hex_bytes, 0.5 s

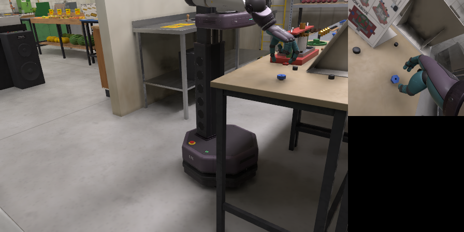R 415 267 1127, 1 100 1, 86 0 -51, 48, tips 15 15 124, 24 78 125, 6 78 125, -10 40 66, -21 39 60. Base. Camera 1213, -2 40 92, 100 6 0

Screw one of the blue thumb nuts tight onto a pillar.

81581592680080080080E800800800800800800800800800800800800800800800800800800
